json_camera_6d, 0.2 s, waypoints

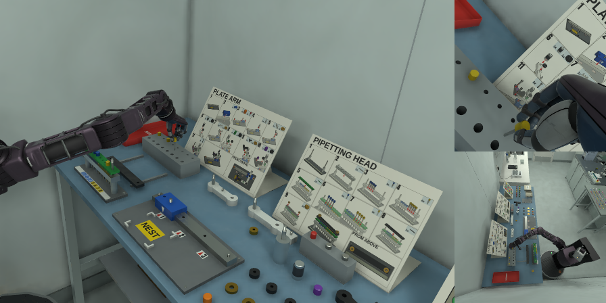R -196 -52 1553, -7 89 46, 67 -30 68, 8, tips 13 27 105, 21 47 106, 5 47 106, -8 34 53, -18 33 48. Base. Camera 800, 7 -89 -45
{"arm": {"position": [-0.196, -0.052, 1.553], "rotation": [-0.741, -0.354, 0.570, 0.667, -0.298, 0.683], "gripper": 0.008, "thumb": [0.013, 0.027, 0.105], "index": [0.021, 0.047, 0.106], "middle": [0.005, 0.047, 0.106], "ring": [-0.008, 0.034, 0.053], "little": [-0.018, 0.033, 0.048]}, "base": [0.000, 0.000, 0.000]}

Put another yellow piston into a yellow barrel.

{"arm": {"position": [-0.195, -0.052, 1.552], "rotation": [-0.742, -0.354, 0.570, 0.667, -0.298, 0.683], "gripper": 0.000, "thumb": [0.014, 0.032, 0.104], "index": [0.020, 0.044, 0.105], "middle": [0.005, 0.044, 0.105], "ring": [-0.008, 0.034, 0.053], "little": [-0.017, 0.033, 0.048]}, "base": [0.000, 0.000, 0.000]}
